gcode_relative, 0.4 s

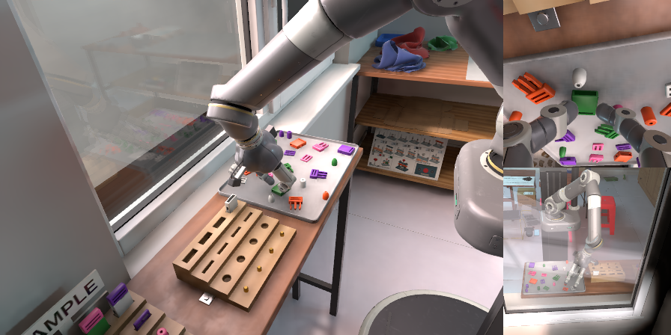R 554 70 41, -12 -40 -91, 96 -29 0, 20, tips 0 -23 176, 30 124 157, 0 21 178, -30 124 157. Camera 271 692 552, 40 -72 -56, -90 -44 -8

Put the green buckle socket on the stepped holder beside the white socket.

G91 G1 X0.4 Y0.2 Z-2.7 A0.0 B0.0 C0.0 S18.7
M100 (thumb) 0.0 2.6 0.0
M100 (middle) 0.0 -1.3 0.0
